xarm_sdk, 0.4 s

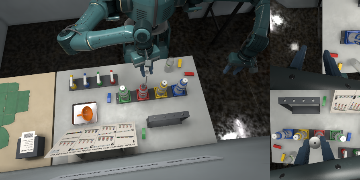R 440 -83 377, 31 8 -95, 24 -97 0, 25. L 434 374 254, 14 -4 -99, -26 -97 0, 40. Base. Camera 749 -167 1021, -34 3 -94, 13 99 -1
right.set_servo_cartesian([439.9, -82.7, 377.5, -179.8, -18.4, 13.8])
right.set_gripper_position(196)
left.set_servo_cartesian([434.1, 374.4, 254.1, 180.0, -8.1, -14.8])
left.set_gripper_position(311)
base.move(0.0, 0.0, 0.0)

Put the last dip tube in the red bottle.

right.set_servo_cartesian([423.0, -90.4, 369.5, -179.8, -18.3, 14.8])
right.set_gripper_position(171)
left.set_servo_cartesian([434.2, 374.5, 254.0, 180.0, -8.1, -14.8])
base.move(-0.2, -0.3, 0.0)
